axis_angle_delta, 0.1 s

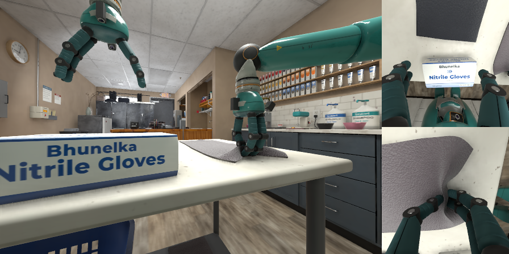R 440 -280 869, 2 0 -100, -100 6 -2, 4, tips 0 -12 146, 12 11 147, -12 8 148. L 504 54 1039, 0 0 -100, 0 -100 0, 126, tips 0 75 145, 12 -74 147, -12 -74 147. Head -20 0. Camera 173 -30 927, 94 -33 0, -33 -94 0

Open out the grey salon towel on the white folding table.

right position: -0.3 0.0 -0.2; rotation: -0.01 0.98 0.19 0.4; gripper: 0.0; thumb: 0.0 0.0 -0.2; index: 0.0 -0.7 -0.1; middle: 0.0 -0.7 -0.1
left position: 0.0 0.0 0.0
